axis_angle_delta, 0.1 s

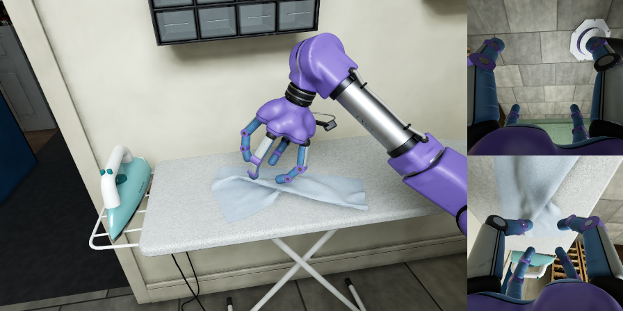R 682 -246 980, 32 22 -92, -12 97 19, 75, tips 0 -47 179, 47 0 179, 0 47 179, -47 0 179. L 444 406 1080, 0 0 -100, 0 -100 0, 195, tips 0 110 179, 110 0 179, 0 -110 179, -110 0 179. Camera 360 209 1357, 58 -63 -52, -76 -65 -7

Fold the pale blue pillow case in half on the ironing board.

right position: 4.5 2.3 0.3; rotation: 0.05 0.96 -0.29 2.2; gripper: 7.5; thumb: 0.0 0.1 0.0; index: 0.0 0.0 0.0; middle: 0.0 0.0 0.0; ring: 0.0 0.0 0.0
left position: 0.0 0.0 0.0; rotation: -0.94 -0.34 0.04 0.2
